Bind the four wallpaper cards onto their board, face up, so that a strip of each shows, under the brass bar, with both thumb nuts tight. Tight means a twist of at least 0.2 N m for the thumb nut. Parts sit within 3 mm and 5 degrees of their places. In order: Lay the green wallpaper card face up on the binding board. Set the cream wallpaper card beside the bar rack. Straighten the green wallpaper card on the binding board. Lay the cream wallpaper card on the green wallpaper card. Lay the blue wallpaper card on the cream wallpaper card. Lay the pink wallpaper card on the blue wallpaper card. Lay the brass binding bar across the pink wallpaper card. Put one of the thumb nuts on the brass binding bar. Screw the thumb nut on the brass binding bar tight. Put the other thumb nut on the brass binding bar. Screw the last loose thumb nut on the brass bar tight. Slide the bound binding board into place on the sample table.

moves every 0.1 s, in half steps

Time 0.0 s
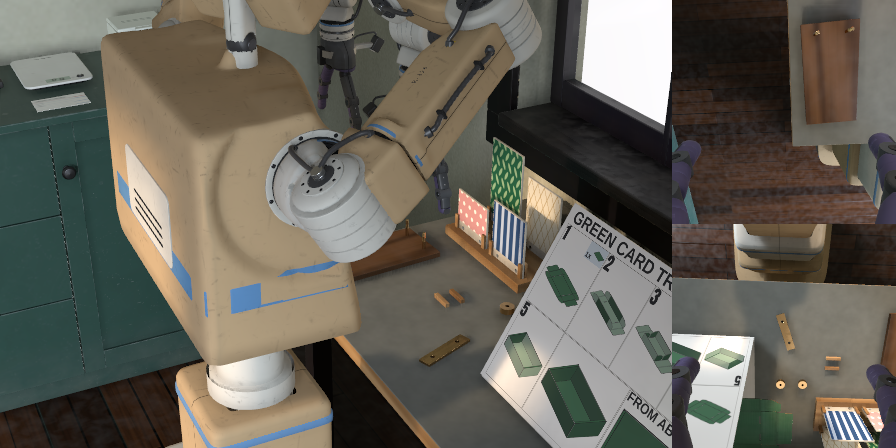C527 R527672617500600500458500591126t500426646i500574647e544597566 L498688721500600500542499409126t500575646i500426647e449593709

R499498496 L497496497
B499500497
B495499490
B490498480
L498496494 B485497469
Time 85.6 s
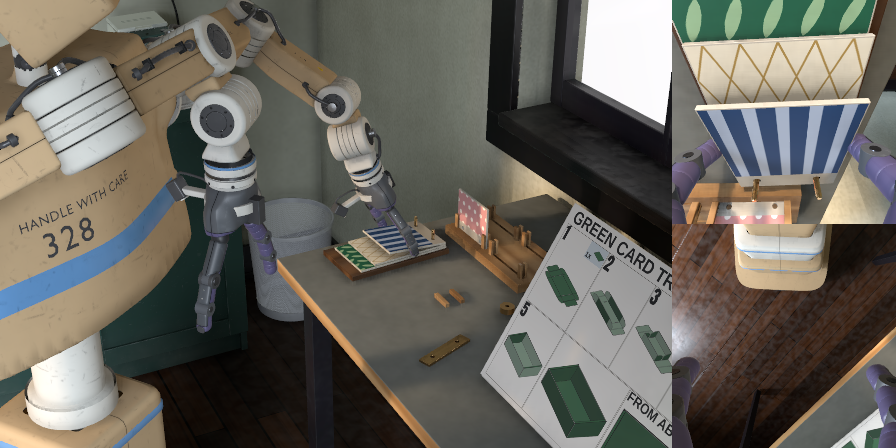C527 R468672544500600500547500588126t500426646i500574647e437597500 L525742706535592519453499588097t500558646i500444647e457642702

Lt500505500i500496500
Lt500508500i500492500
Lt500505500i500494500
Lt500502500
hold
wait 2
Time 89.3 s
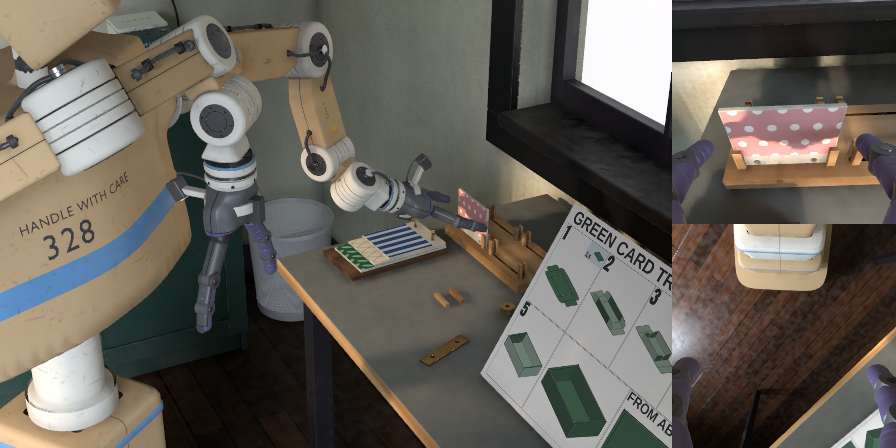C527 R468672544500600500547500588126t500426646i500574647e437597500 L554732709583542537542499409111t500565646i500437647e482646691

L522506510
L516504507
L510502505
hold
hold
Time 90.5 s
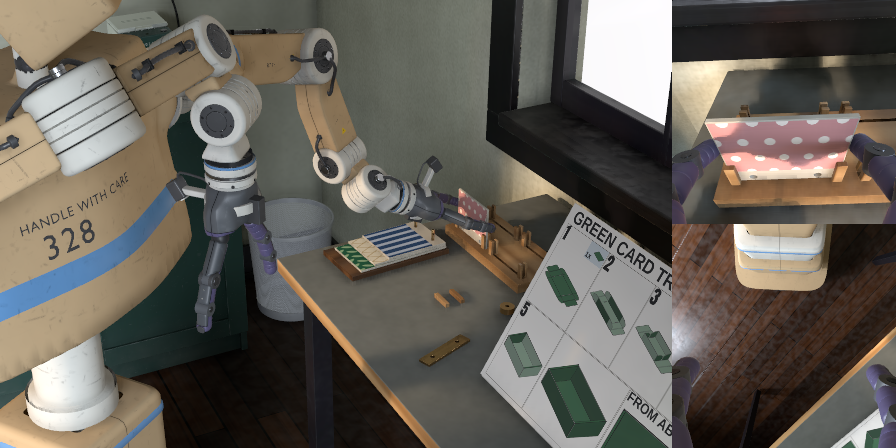C527 R468672544500600500547500588126t500426646i500574647e437597500 L558734711583542537542499409100t500558646i500443647e483648689

Li500504500
Li500504500
Li500504500
Li500504500
Lt500490501i500510501
Lt500482501i500521500
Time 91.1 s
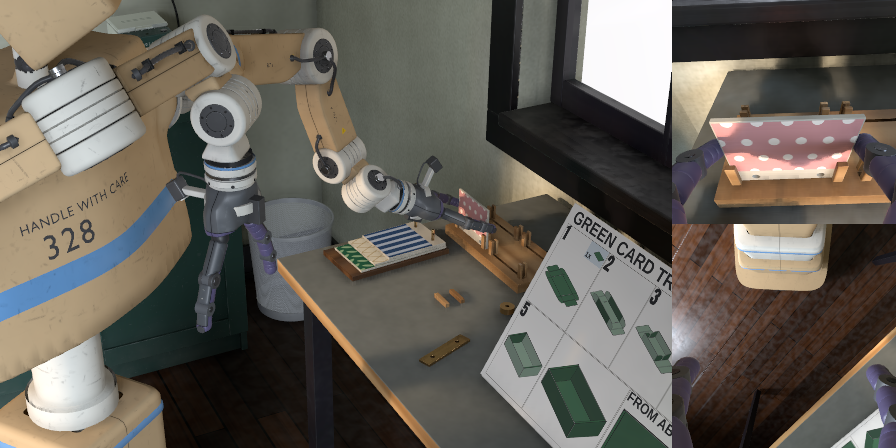C527 R468672544500600500547500588126t500426646i500574647e437597500 L558734711583542537542499409097t500560647i500447647e483648689

Lt500477500i500531498
hold
Lt500478500i500532497
Lt500479500i500533497
L497492500
L497486500
L496486498
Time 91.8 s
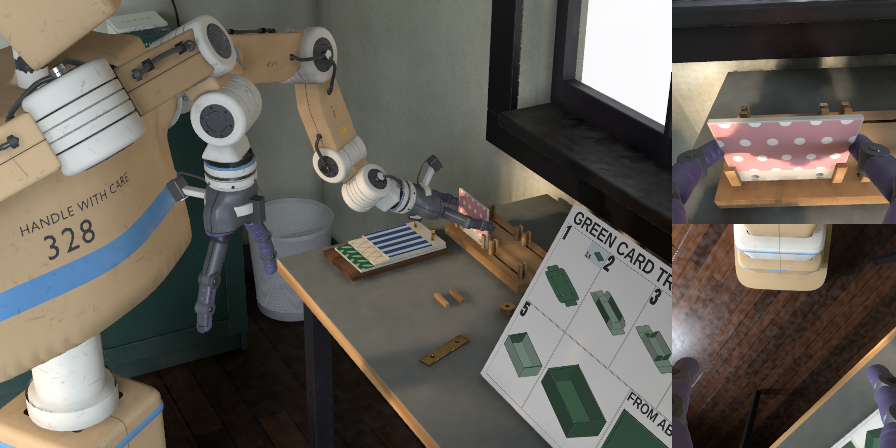C527 R468672544500600500547500588126t500426646i500574647e437597500 L558733711583542537542499409094t500557646i500447647e483648690

L496490498
hold
hold
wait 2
L497482500
L497468500
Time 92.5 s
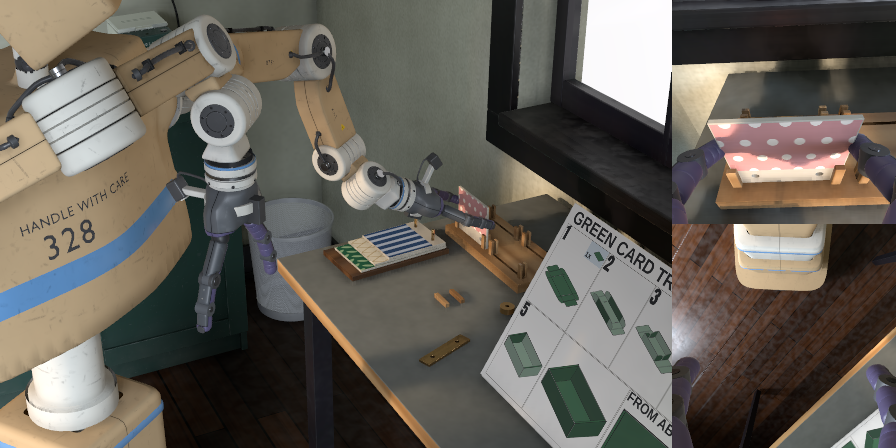C527 R468672544500600500547500588126t500426646i500574647e437597500 L558732711583542537542499409094t500557646i500447647e482646691

L499452498
L499444498496500498500
L493446498481490493500
L490454498460480487500
L486466496439468483500
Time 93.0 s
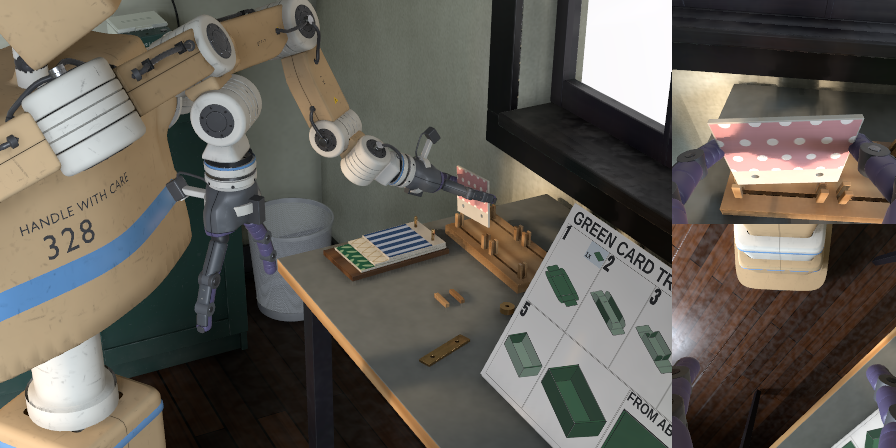C527 R468672544500600500547500588126t500426646i500574647e437597500 L557721711582543538546489412094t500557646i500447647e475637696

L483478496426460487500
L481484496420454492500
L478488495421452493500
L472492495424448496500
L471496493426444499500e469496510
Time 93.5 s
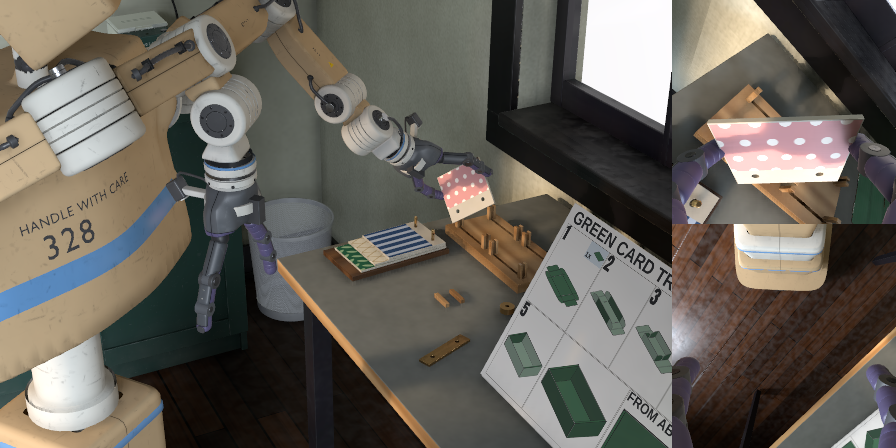C527 R468672544500600500547500588126t500426646i500574647e437597500 L552718709572561533570436467094t500557646i500447647e466630700

L467498492426438499500
L464500491430436501500
L459504492434432503500
L459506492439430505500
L455510491441426505500
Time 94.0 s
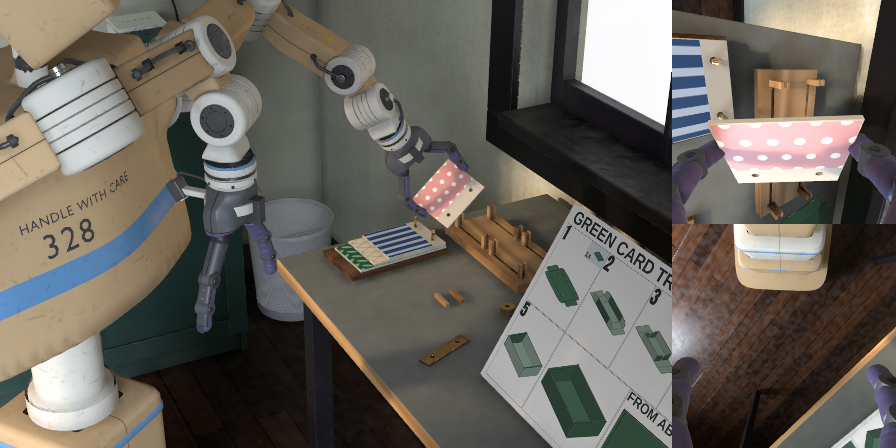C527 R468672544500600500547500588126t500426646i500574647e437597500 L543720706553581526565441549094t500557646i500447647e461630702

L453512490444424508500
L451514489448422510500e507514499
L451516489452418512500e510516497
L450518490456416513500e516514497
L450518490461414512500e515510496
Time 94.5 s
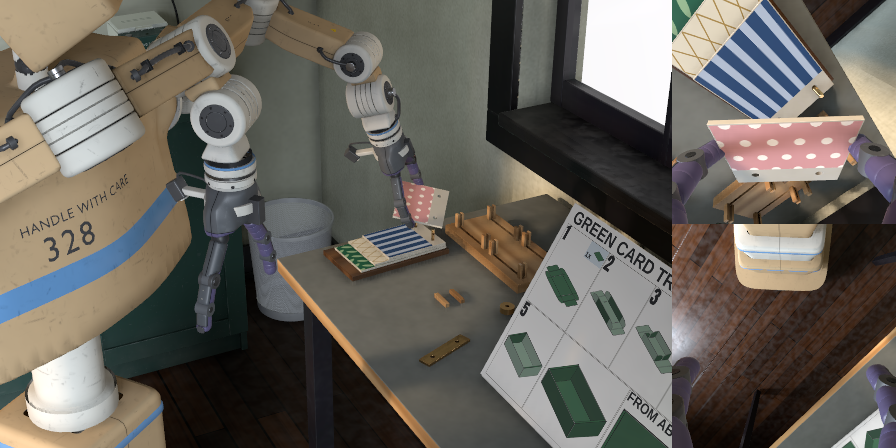C527 R468672544500600500547500588126t500426646i500574647e437597500 L531724704531594516512479597094t500557646i500447647e460633702

L447522487467416510500
L442526484472418508500
L442530484481438503500
L447530487490460501500
L464520491
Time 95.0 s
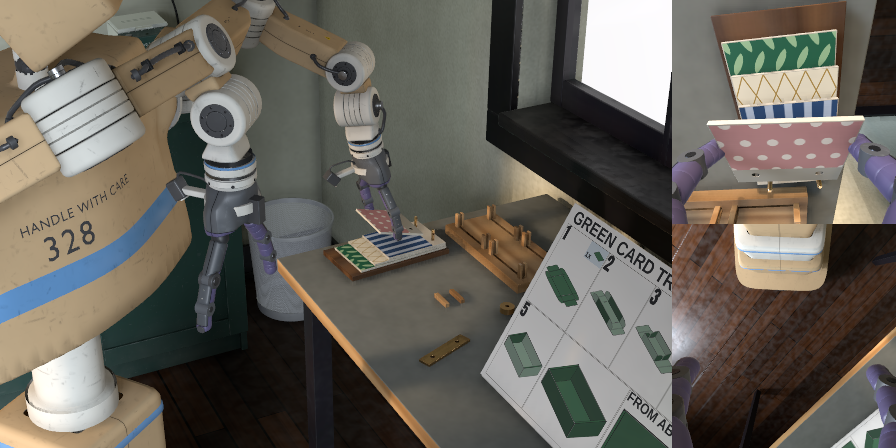C527 R468672544500600500547500588126t500426646i500574647e437597500 L517732701518598510455499589094t500557646i500447647e458634703

L483506496499494498500
hold
L499496498500500500500
L499496498
hold
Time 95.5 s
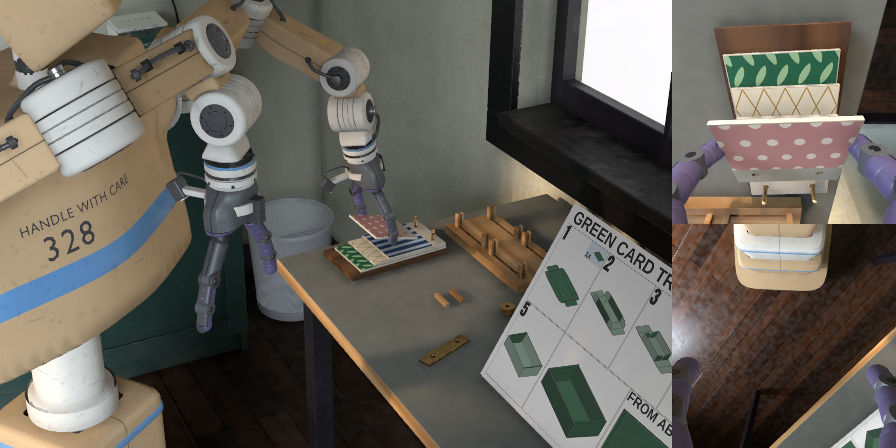C527 R468672544500600500547500588126t500426646i500574647e437597500 L516733700518598510452500588094t500557646i500447647e457634703

L498496501
L512498508505500490500
Re503500503 L526500515507500481500e491510502
L538504520511500475500
L543508524512500477500
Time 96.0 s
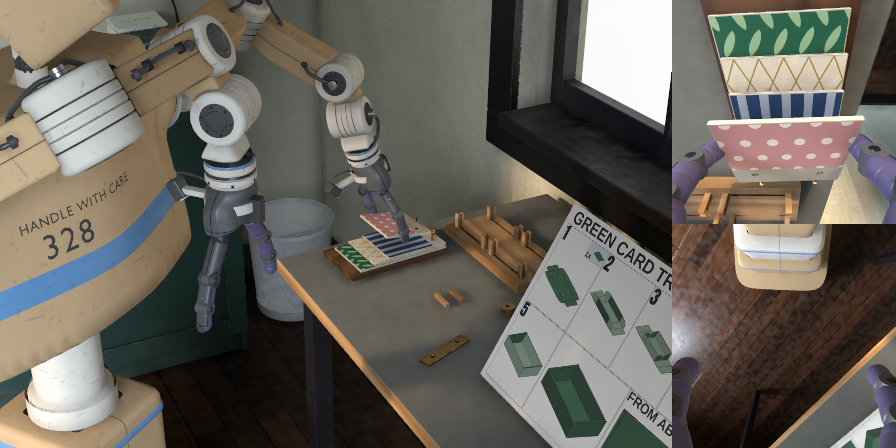C527 R468672544500600500547500588126t500426646i500574647e437597500 L522734704530594516452501588094t500557646i500447647e456635703

L539508522510500481500
L530506517507500486500
L517502511505500490500
L510500505
L503498503
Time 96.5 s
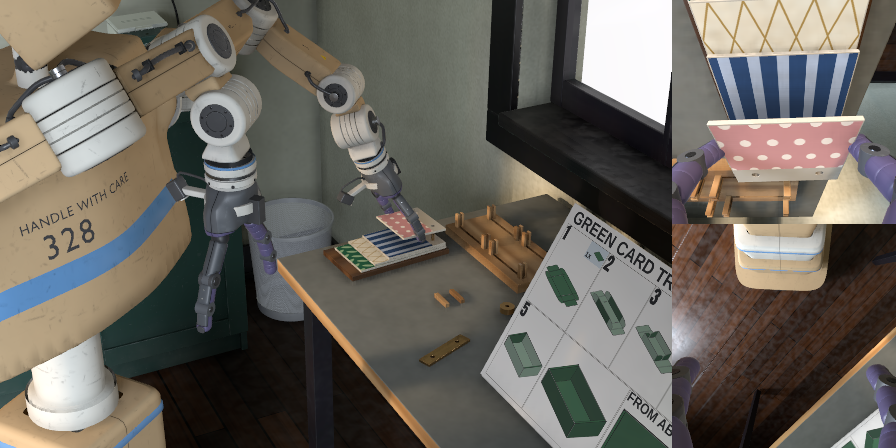C527 R468672544500600500547500588126t500426646i500574647e437597500 L529736707538591520452500588094t500557646i500447647e459636702

L501498502
L498500501
hold
L494500500
L493500498
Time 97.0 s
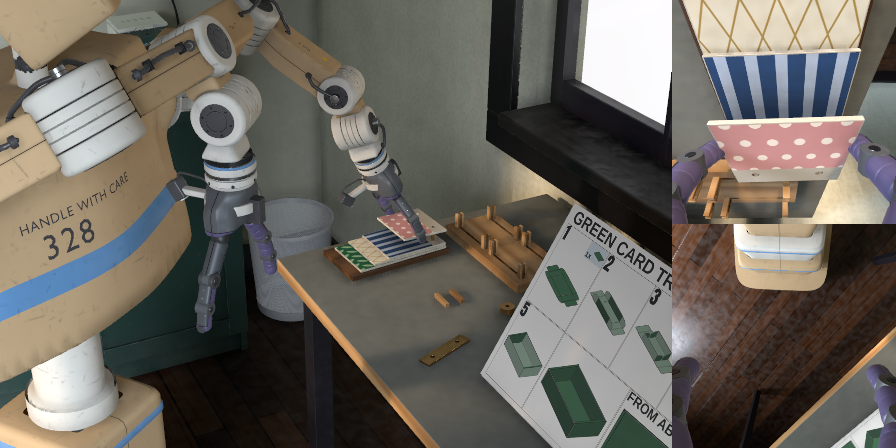C527 R468672544500600500547500588126t500426646i500574647e437597500 L529737708538590520452500588094t500557646i500447647e459636702

L495500497
L498498494
L502498496
L502498499
L501500502
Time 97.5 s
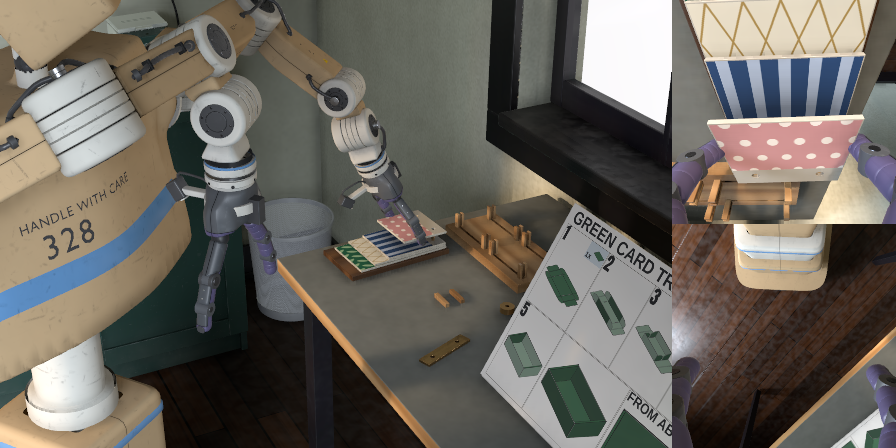C527 R468672544500600500547500588126t500426646i500574647e437597500 L529738707538590520452500588094t500557646i500447647e460636702

L500500503
L498500504
L494500502
L493500501i500532497
L493500498
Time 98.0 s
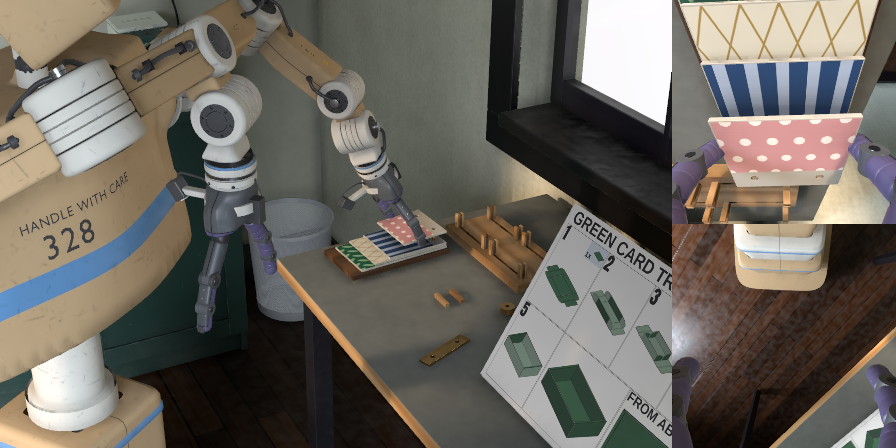C527 R468672544500600500547500588126t500426646i500574647e437597500 L529739708538590520453501588094t500557646i500447647e461637702

L495500497
L496500495
L499500496
L500500497
hold
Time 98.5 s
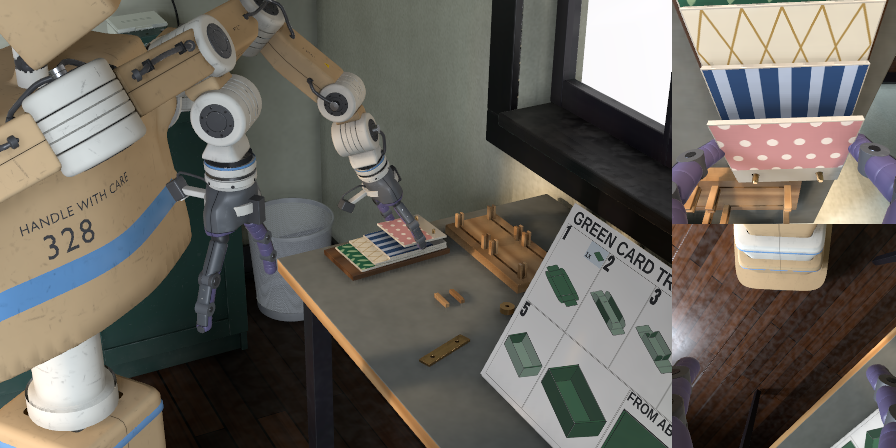C527 R468672544500600500547500588126t500426646i500574647e437597500 L529740707538590520452500588094t500557646i500447647e461637702

L498498501
hold
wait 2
L497498497
L496498495
L497498497
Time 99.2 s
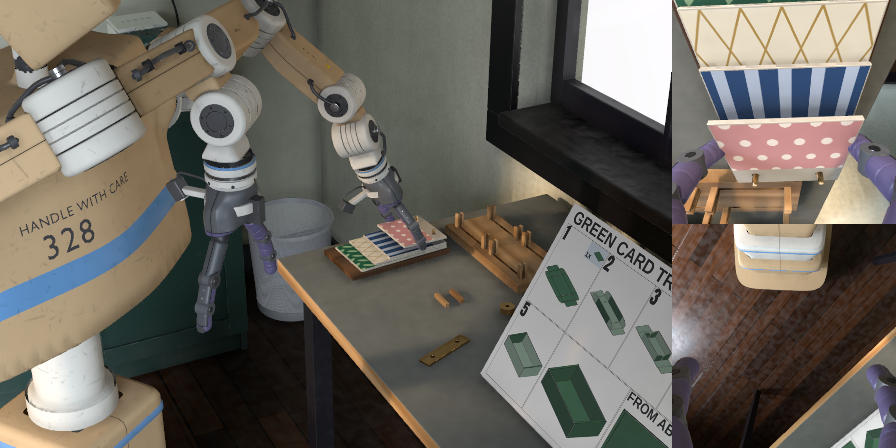C527 R468672544500600500547500588126t500426646i500574647e437597500 L529740707538590520452500588094t500557646i500447647e462637702

L500498500
L498500501
L496500501
L494500500
L493500498
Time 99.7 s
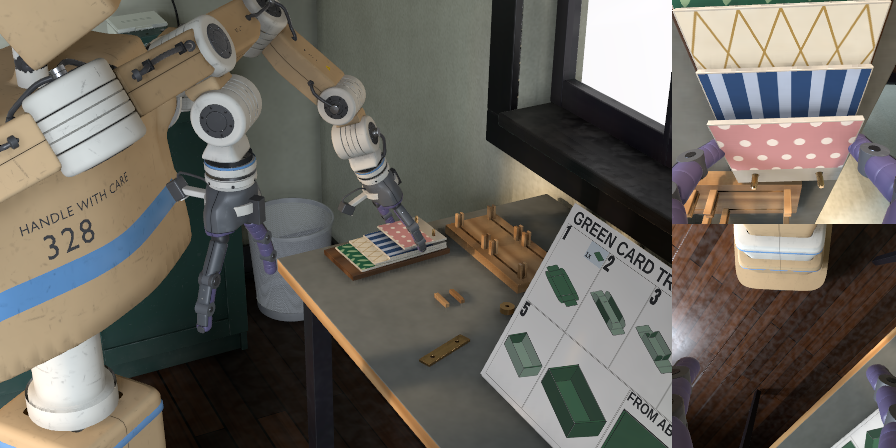C527 R468672544500600500547500588126t500426646i500574647e437597500 L529741707538590520452501588094t500557646i500447647e463637701

L495500497
L497498497
hold
L499496498498500501500
L499496498
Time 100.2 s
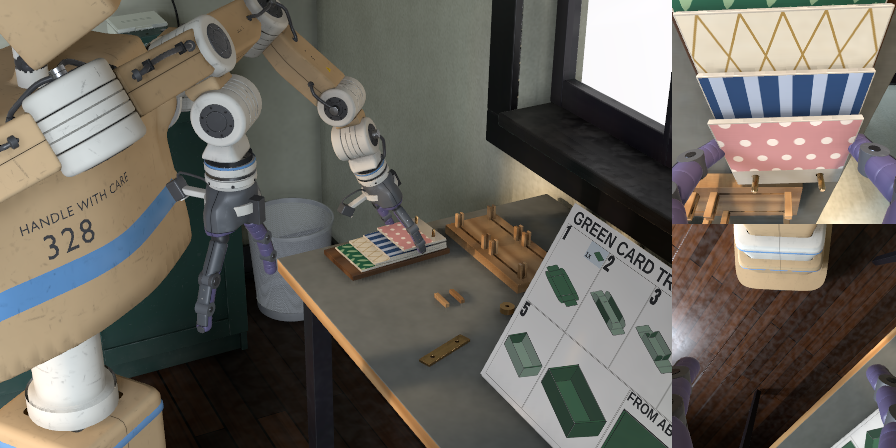C527 R468672544500600500547500588126t500426646i500574647e437597500 L529742707537591520452501588094t500557646i500447647e463637701

hold
hold
hold
L498494501498500504500
L500492503498500507500
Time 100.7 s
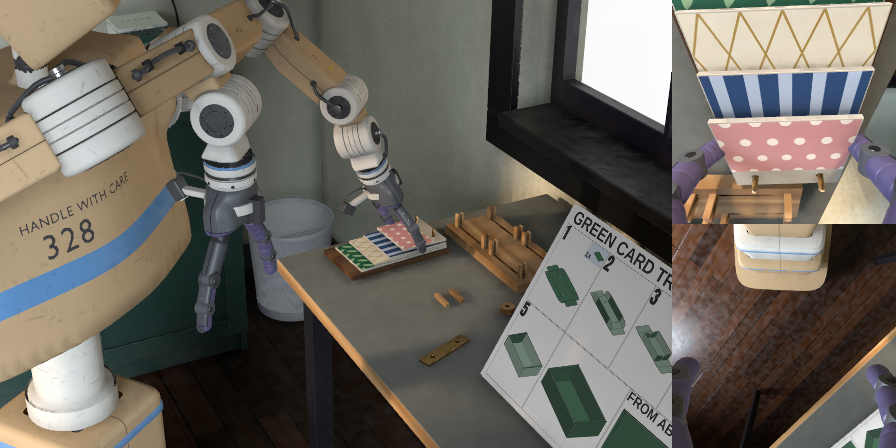C527 R468672544500600500547500588126t500426646i500574647e437597500 L529742707535592519452500588094t500557646i500447647e464637701

L498494501
L496496498498500501500
hold
L496498498
L497498497
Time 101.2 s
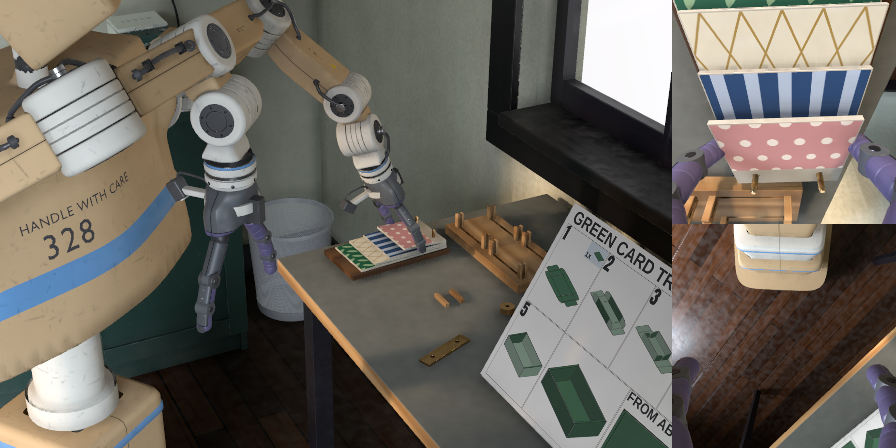C527 R468672544500600500547500588126t500426646i500574647e437597500 L529742707534592518452501588094t500557646i500447647e464637701

hold
L500496497
hold
L499496498500500500500
L497496500498500501500
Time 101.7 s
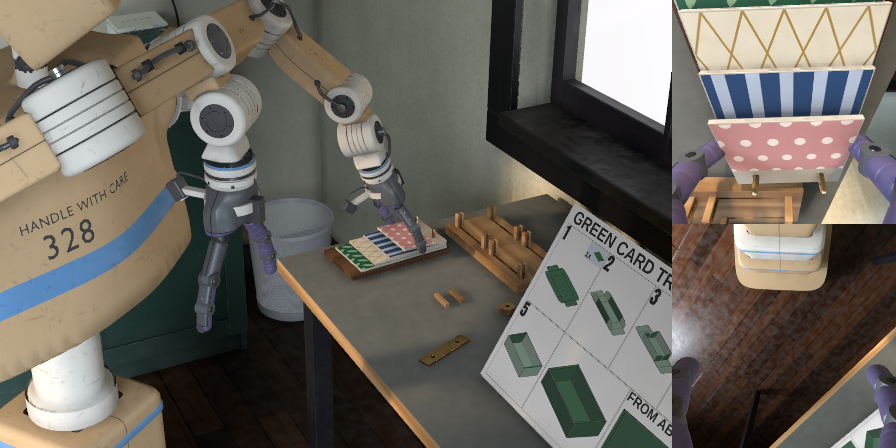C527 R468672544500600500547500588126t500426646i500574647e437597500 L529742707534592518452500588094t500557646i500447647e465637701

hold
hold
Lt500481501i500526499
Lt500485502i500523500
Lt500497503i500508503
Lt500510502i500492503
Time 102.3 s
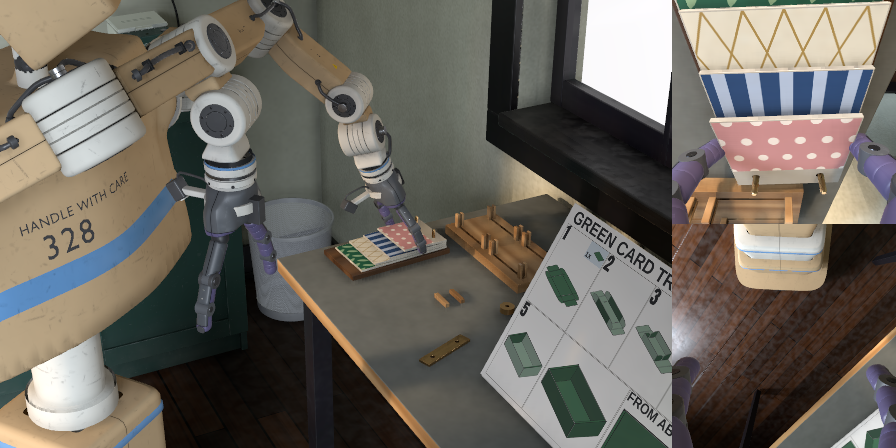C527 R468672544500600500547500588126t500426646i500574647e437597500 L529742707533593517452501588096t500559648i500447648e465637701

Lt500513500i500485501
Li500485499
Lt500507498i500486497
Lt500506498
hold
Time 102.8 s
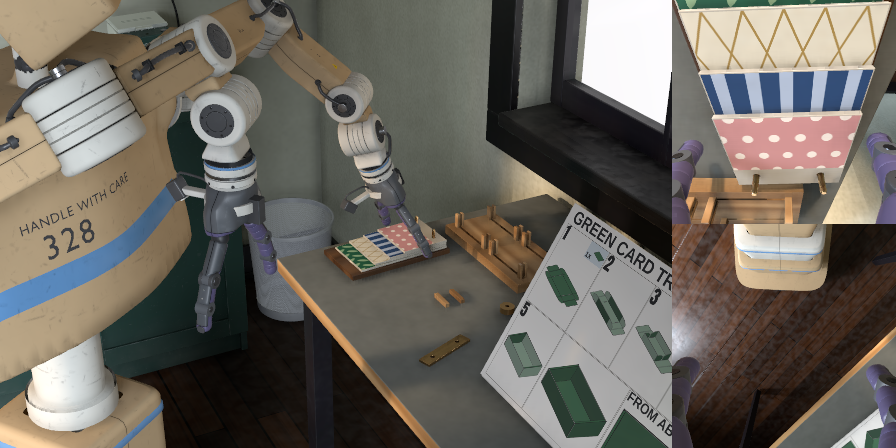C527 R468672544500600500547500588126t500426646i500574647e437597500 L529742707533593517452501588126t500575646i500427647e465637701

L497494500t500496499i500505499
L496484498t500487500i500512500
L493474495t500487500
L491458492t500490500i500511500
L488448486500500503500t500493500i500510500
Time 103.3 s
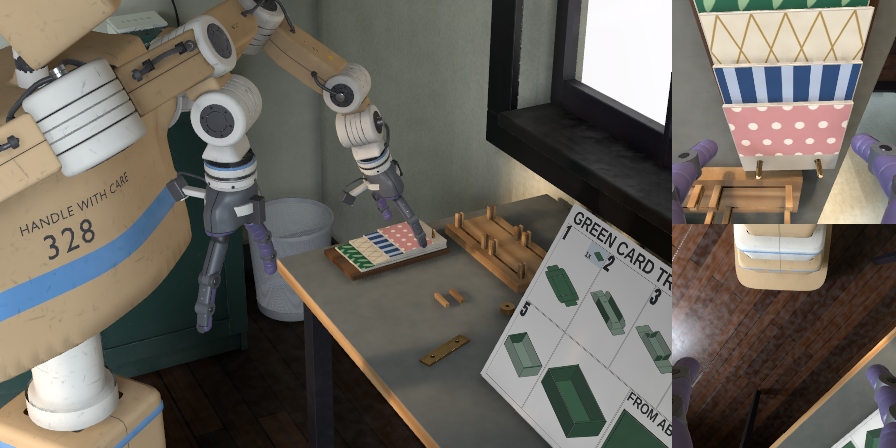C527 R468672544500600500547500588126t500426646i500574647e437597500 L528736706533593517452501588102t500560646i500441647e461636702

L488454461496500511500t500495500i500511500
L487468432490500522500t500495500i500511500
L492480407481500537500t500494500i500511498
L495484395475500548500t500493500i500511494
L494488400480500541500t500492500i500512488
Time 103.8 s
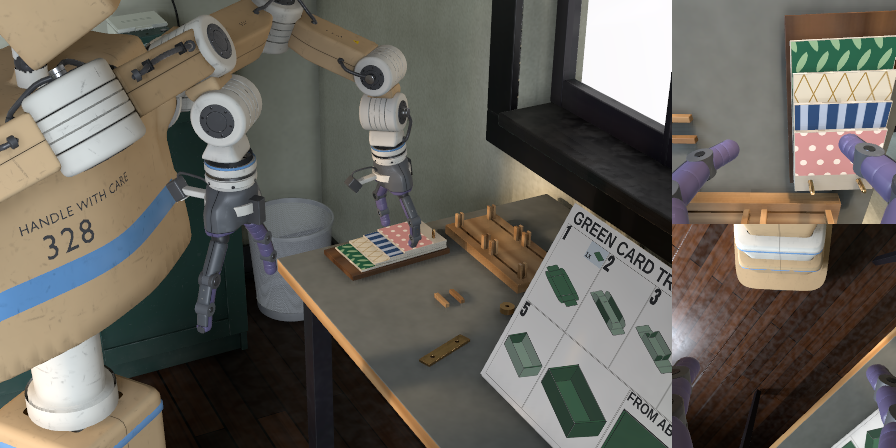C527 R468672544500600500547500588126t500426646i500574647e437597500 L525730686508600504453500588074t500550646i500460643e470635698

L493492420486500527500t500492498i500512486
L493494454t500492495i500511490
Lt500492492i500510495
L496496495498500501500t500491488i500502498
Lt500489488i500504499
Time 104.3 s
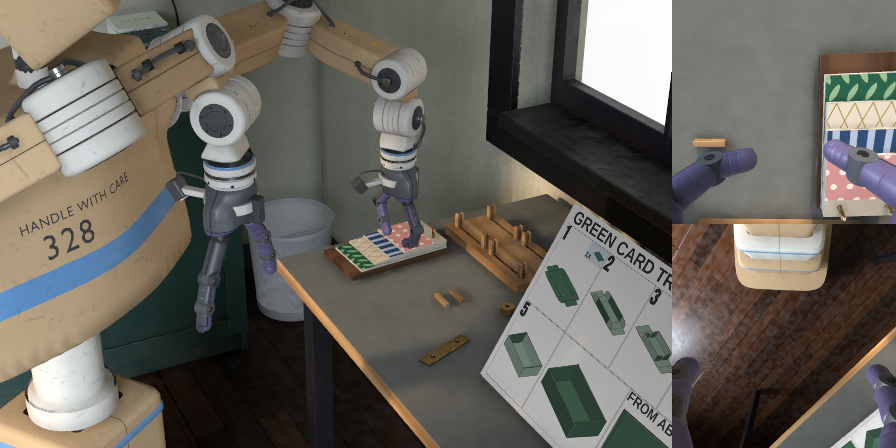C527 R468672544500600500547500588126t500426646i500574647e437597500 L524730678499600500453500588046t500535635i500473631e478636695

Lt500491493
Lt500493497
Lt500495499
Lt500506504i500503500
Lt500499500i500509497 B501501501
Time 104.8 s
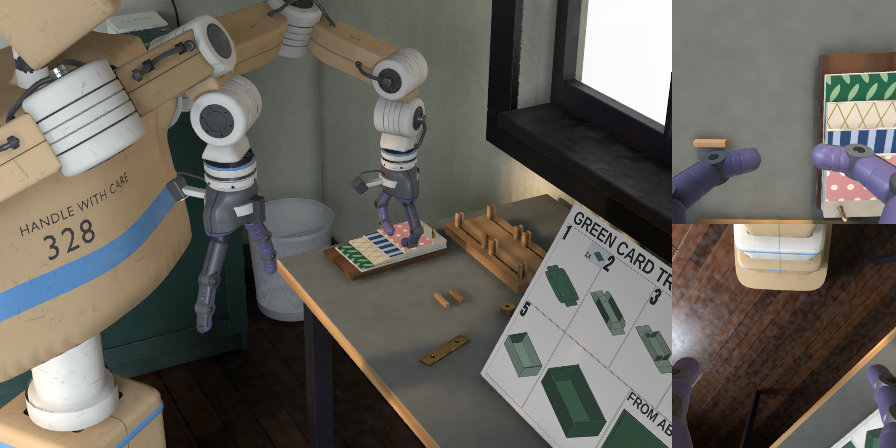C527 R468672544500600500547500588126t500426646i500574647e437597500 L524730678499600500453500588036t500530632i500477630e478636694

Lt500497499i500500501 B506504508
Li500498501 B516510519
B526517531
Li500498500 B534523540
B539526546
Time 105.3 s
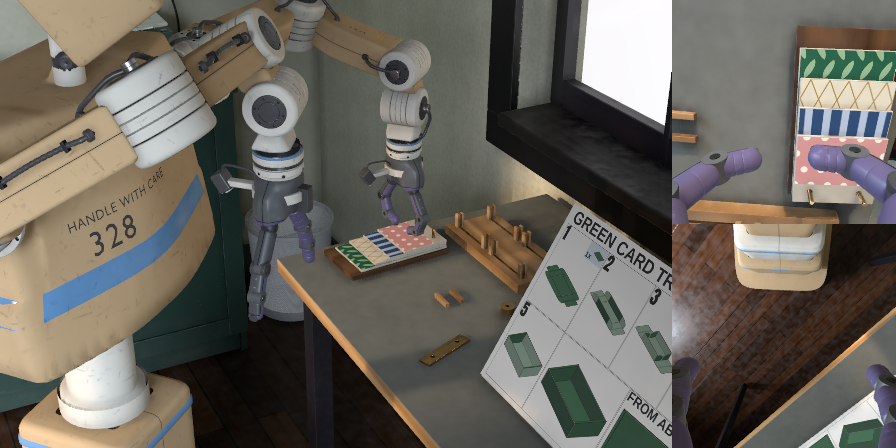C527 R484672552500600500538500592126t500426646i500574647e454597505 L527730691499600500444499583032t500525630i500477631e480636701

B541527549
B537525546
B531521538
B523515527
B513508514
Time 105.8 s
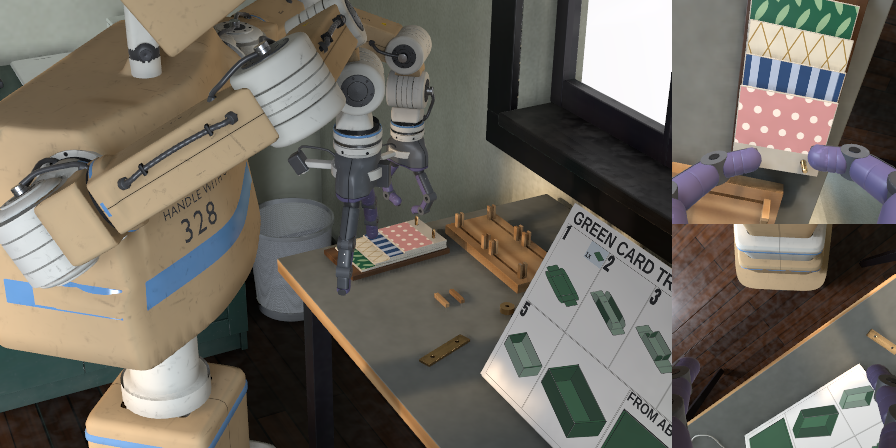C527 R506672566500600500526501597126t500426646i500574647e484597515 L529730709499600500434500575032t500525630i500476631e480635714

hold
hold
hold
hold
L505510469500498500500
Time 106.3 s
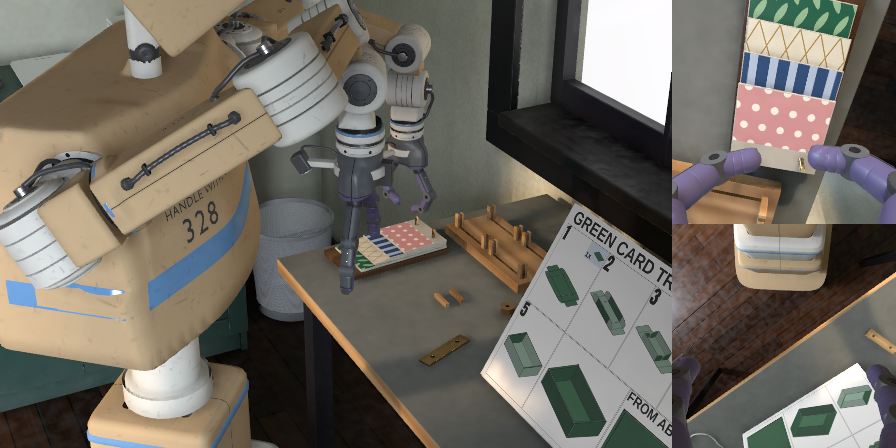C527 R506672566500600500525500597126t500426646i500574647e486597516 L529730709499600500434500575032t500525630i500476631e481636714

L507518434500496500500
L509522406500496500500
L509524390500494500500
L511520386
L513514385500496500500
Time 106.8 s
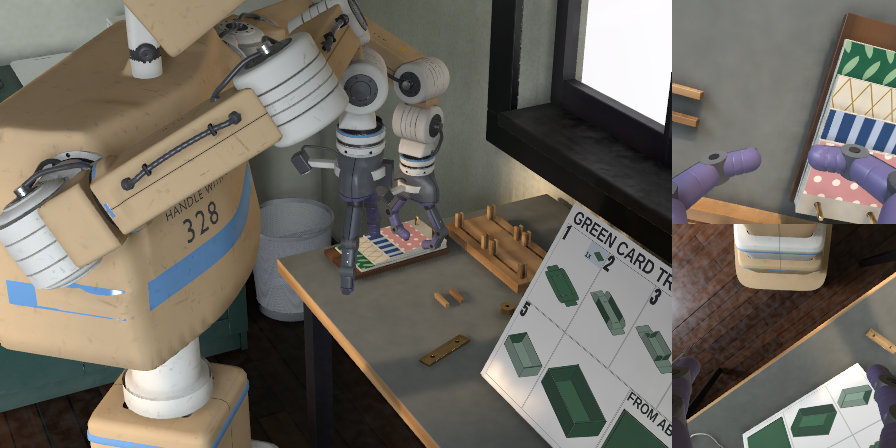C527 R506672566500600500525500597126t500426646i500574647e486597516 L533736683499600501430499572032t500525630i500476631e493638710

L513510385
L514508386e572512449
L515504385e573512441
L516502382e575512431
L513502382
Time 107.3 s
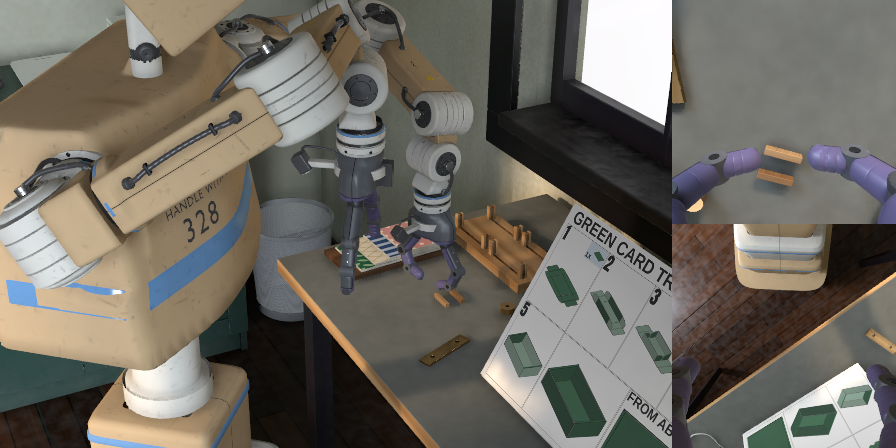C527 R506672566500600500525500597126t500426646i500574647e486597516 L537739653499600501430499571032t500525630i500476631e512642695

L512502380
R496496498 L513502385499500498500
L512506393
L512506409
L509506430
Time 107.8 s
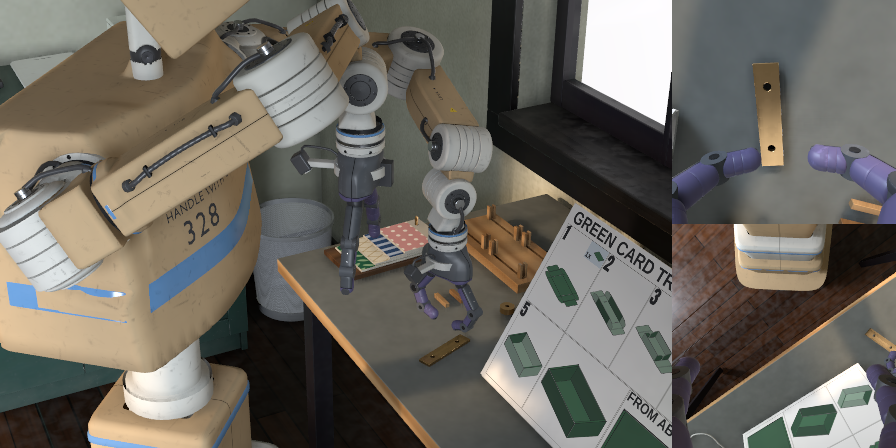C527 R506672566500600500525500597126t500426646i500574647e486597516 L540741627499600501430499571032t500525630i500476631e526646673

L505502462
hold
hold
L497498500
L496500498
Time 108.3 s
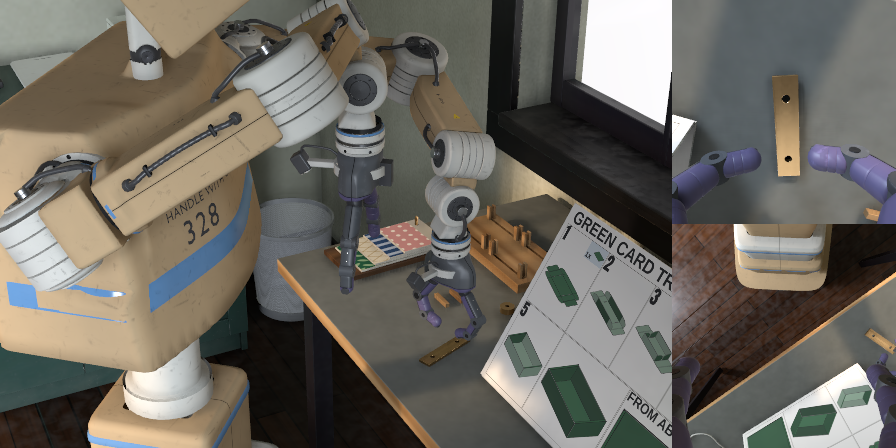C527 R506672566500600500525500597126t500426646i500574647e486597516 L541741624500600500430500571032t500525630i500476631e527647669

L494514500
L493528501
L496534501e499516493
L497532503e499514493
L497522500
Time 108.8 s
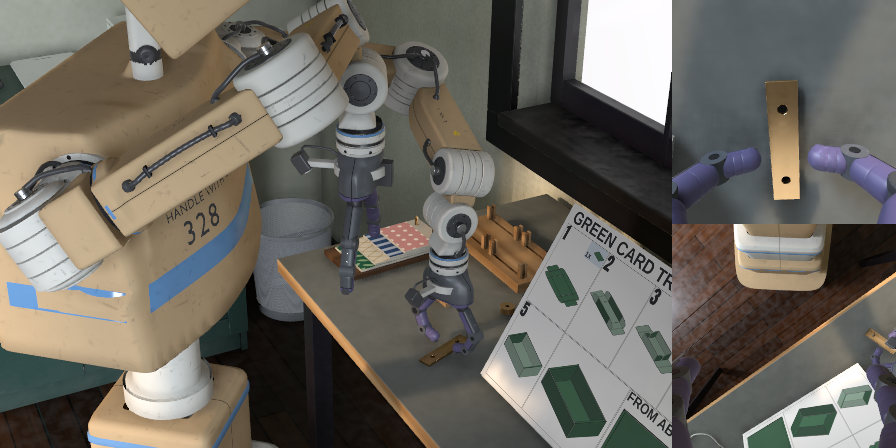C527 R506672566500600500525500597126t500426646i500574647e486597516 L540749624499600500430499571032t500525630i500476631e527651668

L497512500
L496506498
L497504497
hold
hold
Lt500495500i500504500
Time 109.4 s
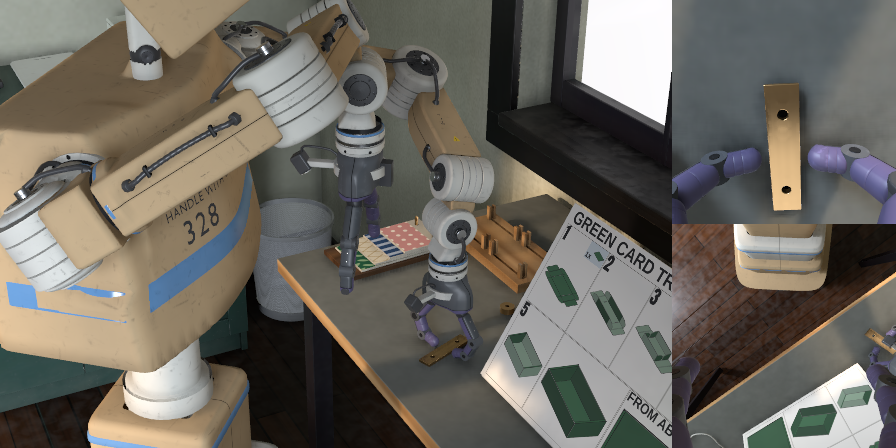C527 R506672566500600500525500597126t500426646i500574647e486597516 L540751624500600500430499571032t500525630i500477630e527652667

hold
L497498500i500505500
Lt500497500i500504500
Li500504500
Lt500498500i500504500
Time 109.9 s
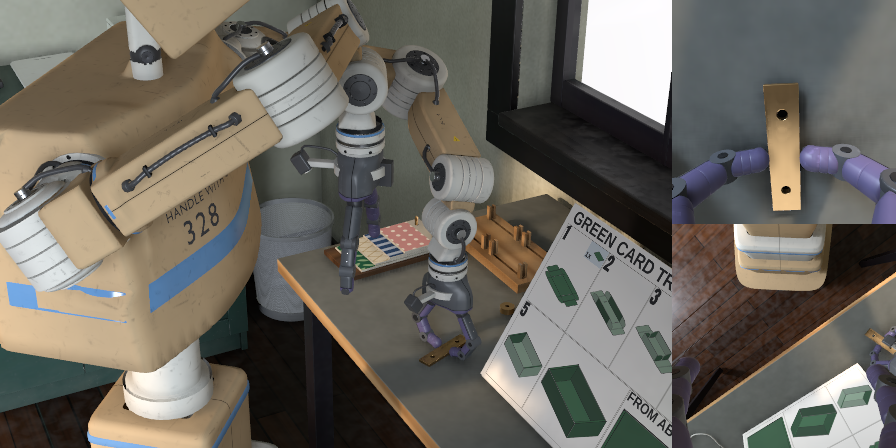C527 R506672566500600500525500597126t500426646i500574647e486597516 L540751624500600500430500571019t500519630i500483630e527652667

L499496498t500497500i500499500
L497494500t500501500i500501500
L497492500t500499499i500504498
L497488500i500506498
L497484500t500497499i500506498
L497476500
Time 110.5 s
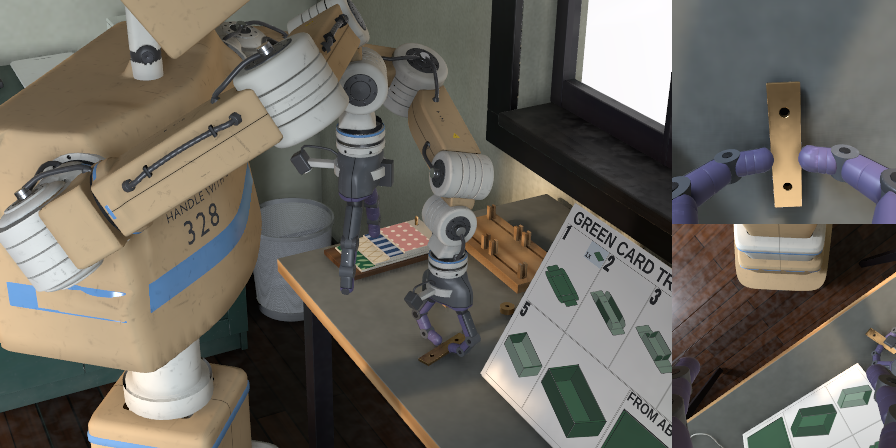C527 R506672566500600500525500597126t500426646i500574647e486597516 L540749624500600500430500571017t500518630i500485630e527651668

L498470504t500495499i500506498
L498470528t500495498i500507497
L496474561500496500500
L495480596500484500500t500495497i500508496
L496484619500470500500
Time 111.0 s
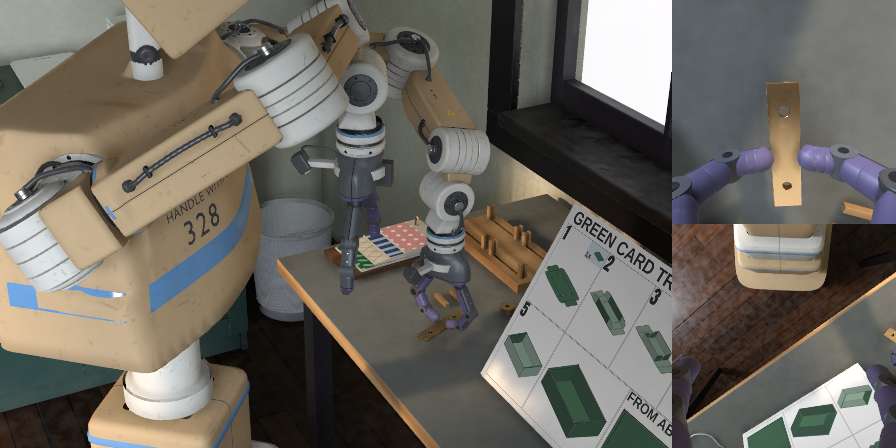C527 R506672566500600500525500597126t500426646i500574647e486597516 L540744636500600500427500568016t500518630i500485630e523647679

L496486629500452500500e441478592
L494486633500438500500e435476584
L493486631500432500500
L493486634501430502500
L489486632501426502500
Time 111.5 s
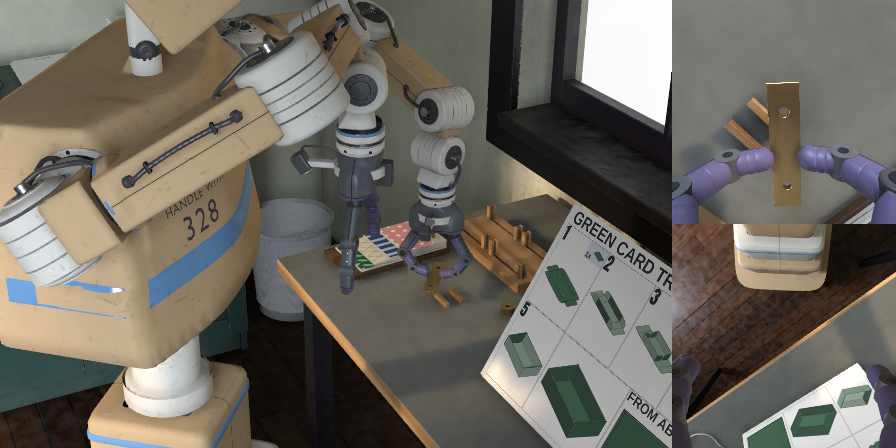C527 R506672566500600500525500597126t500426646i500574647e486597516 L539741670499600499402499522016t500518630i500485630e505642701

L491482628502422499500
L486480627502416499500
L485478622500418500500
L484482599500444500500
L485486578502472499500
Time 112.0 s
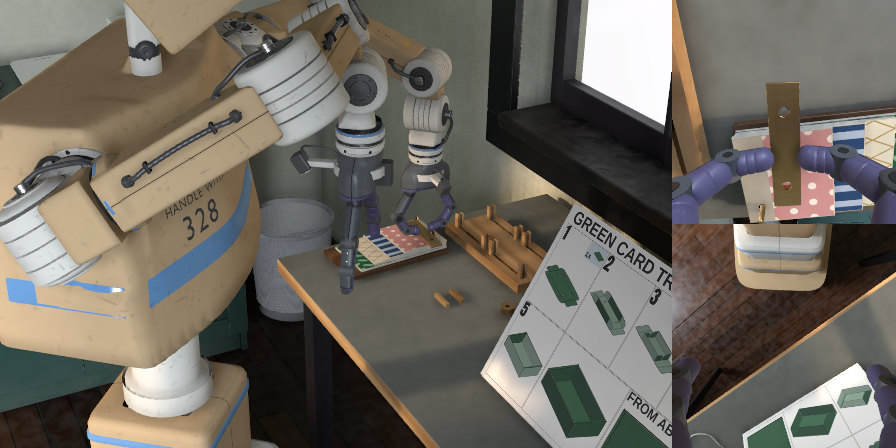C527 R506672566500600500525500597126t500426646i500574647e486597516 L536737702500600499410499457016t500518630i500485630e491638710

L489490543503490500500
hold
hold
hold
L502496512499502498500
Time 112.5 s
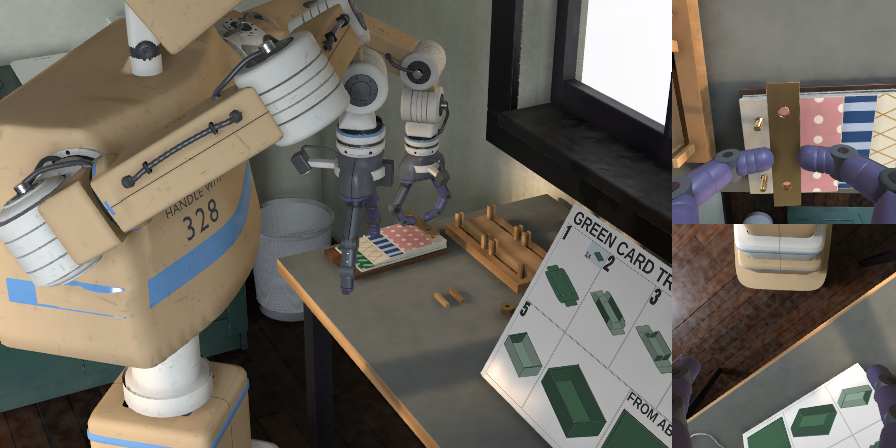C527 R506672566500600500525500597126t500426646i500574647e486597516 L535736708499600500412499453016t500518630i500485630e489637711

L508496525496502498500
L510498528
L510500521497500500500
L505502512
L500504506
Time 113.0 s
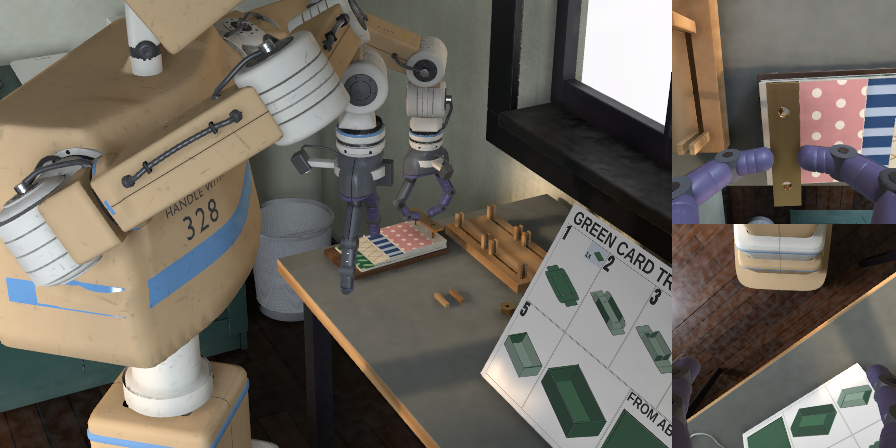C527 R506672566500600500525500597126t500426646i500574647e486597516 L538737714500600497412498453016t500518630i500485630e491638710

L498502501500500500500
L499500498
L499498498
L497498500
L496498501
